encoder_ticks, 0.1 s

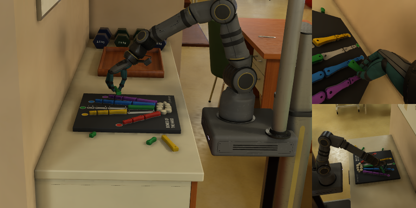R joints -13 11 -29 113 53 30 -68, 519 -43 64, 6 2 -100, 97 25 6, 10, tips 12 26 104, 17 48 106, 3 50 105. Torso joints 512. Base. Camera 466 1688 658, -5 -93 -35, -100 4 4
1898,2178,1717,3332,2648,2387,1270,10,12,26,104,17,48,106,3,50,105,512,0,0,2048

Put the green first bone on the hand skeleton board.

1938,2201,1746,3303,2690,2481,1134,0,12,36,101,17,41,103,3,47,104,512,0,0,2048
